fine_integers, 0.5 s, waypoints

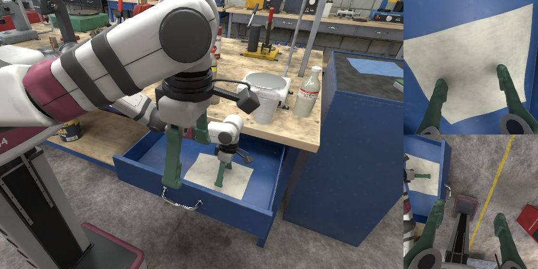R 526 37 1124, 0 0 -100, 0 -100 0, 100. L 503 374 751, -1 -11 -99, 0 -99 11, 100. Camera 655 -215 1379, -31 74 -59, 91 41 3
52640,3743,112405,31415,8,12,10000,50327,37371,75094,30319,-10,-177,10000

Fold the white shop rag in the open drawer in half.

52596,3758,112394,31414,-4,-4,10000,50329,37381,74375,30379,-15,-83,10000
